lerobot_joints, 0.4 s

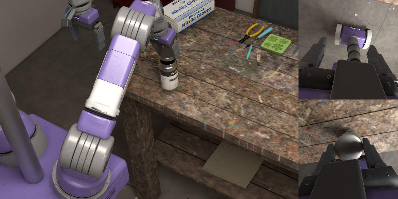R joints -18 56 -3 76 -34 41 38, 608 -24 171, 31 0 -95, 0 -100 0, 63. L joints -13 17 1 109 -23 61 26, 407 138 302, 0 0 -100, 0 -100 0, 94. Torso joints 330. Camera -462 -793 1291, 54 44 -72, 56 -83 -9
{"right_j1.pos": -18.3, "right_j2.pos": 55.6, "right_j3.pos": -2.9, "right_j4.pos": 76.2, "right_j5.pos": -33.7, "right_j6.pos": 40.7, "right_j7.pos": 38.2, "right_grip.pos": 67, "left_j1.pos": -13.3, "left_j2.pos": 16.6, "left_j3.pos": 0.8, "left_j4.pos": 109.2, "left_j5.pos": -22.6, "left_j6.pos": 61.2, "left_j7.pos": 26.3, "left_grip.pos": 100, "t1.pos": 330.5}

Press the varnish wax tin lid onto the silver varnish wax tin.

{"right_j1.pos": -18.3, "right_j2.pos": 56.0, "right_j3.pos": -3.3, "right_j4.pos": 76.9, "right_j5.pos": -33.9, "right_j6.pos": 39.6, "right_j7.pos": 38.6, "right_grip.pos": 50, "left_j1.pos": -13.3, "left_j2.pos": 16.6, "left_j3.pos": 0.8, "left_j4.pos": 109.2, "left_j5.pos": -22.6, "left_j6.pos": 61.2, "left_j7.pos": 26.3, "left_grip.pos": 100, "t1.pos": 330.5}
